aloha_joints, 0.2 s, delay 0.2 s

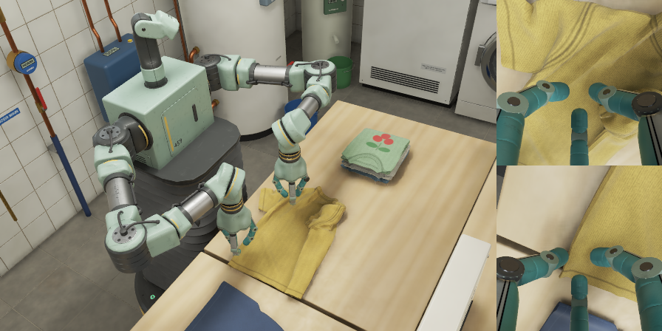R joints 89 44 -88 125 126 -112 119, 404 -180 848, 0 0 -100, 100 -4 0, 26, tips 0 -21 147, 18 11 147, -18 11 147. L joints 93 20 -89 105 -123 111 115, 448 36 871, 0 0 -100, 42 91 0, 24, tips 0 20 147, 18 -10 147, -17 -10 147. Torso joints 259. Base. Camera 1004 -841 1900, -47 59 -65, 82 56 -9
[1.625, 0.343, -1.561, 1.839, -2.139, 1.929, 2.008, 0.17, 0.000, 0.020, 0.147, 0.018, -0.010, 0.147, -0.017, -0.010, 0.147, 1.548, 0.767, -1.531, 2.174, 2.203, -1.951, 2.083, 0.18, 0.000, -0.021, 0.147, 0.018, 0.011, 0.147, -0.018, 0.011, 0.147, 0.259, 0.000, 0.000, 0.000]

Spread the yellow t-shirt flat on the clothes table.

[1.633, 0.287, -1.622, 1.598, -2.111, 1.861, 1.694, 0.17, 0.000, 0.020, 0.147, 0.017, -0.010, 0.147, -0.017, -0.010, 0.147, 1.548, 0.767, -1.531, 2.175, 2.203, -1.951, 2.083, 0.18, 0.000, -0.021, 0.147, 0.018, 0.010, 0.147, -0.018, 0.011, 0.147, 0.259, 0.000, 0.000, 0.000]
